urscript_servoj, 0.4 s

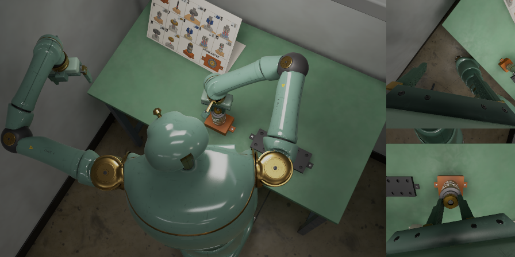R joints 105 18 -126 113 107 -66 126, 362 -77 1007, 0 0 -100, 29 96 0, 33. L joints 106 74 -82 103 153 -141 86, 394 419 1250, 0 0 -100, 0 -100 0, 110. Torso joints 449. Base. Camera -265 -117 2548, 34 8 -94, 0 -100 -9
servoj([1.8296, 0.3158, -2.1987, 1.9650, 1.8654, -1.1496, 2.1975]) # right
rq_move(177) # right
servoj([1.8487, 1.2934, -1.4286, 1.8044, 2.6726, -2.4548, 1.4924]) # left
rq_move(0) # left
set_torso([0.449])
set_base([0.000, 0.000, 0.0000])

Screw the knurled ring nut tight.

servoj([1.8268, 0.3165, -2.1968, 1.9653, 1.8629, -1.1523, 2.1754]) # right
rq_move(201) # right
servoj([1.8481, 1.2932, -1.4284, 1.8035, 2.6720, -2.4544, 1.4914]) # left
set_base([0.000, 0.000, 0.0006])
